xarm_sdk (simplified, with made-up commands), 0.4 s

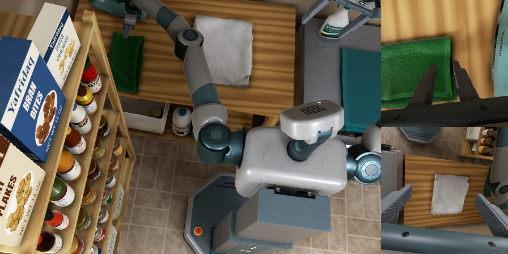R 439 -43 1455, 0 31 -95, 0 95 31, 128. L 691 678 911, -7 25 -97, 100 8 -6, 34. Camera -327 325 2403, 37 0 -93, 12 -99 5
right.set_servo_cartesian([438.9, -43.5, 1454.8, 161.9, 0.0, -179.9])
right.set_gripper_position(850)
left.set_servo_cartesian([690.6, 677.7, 911.1, -176.6, -14.6, 93.5])
left.set_gripper_position(226)

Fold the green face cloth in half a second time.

right.set_servo_cartesian([438.8, -43.4, 1454.8, 161.8, 0.0, -179.9])
left.set_servo_cartesian([691.2, 677.6, 875.4, -176.9, -14.1, 93.5])
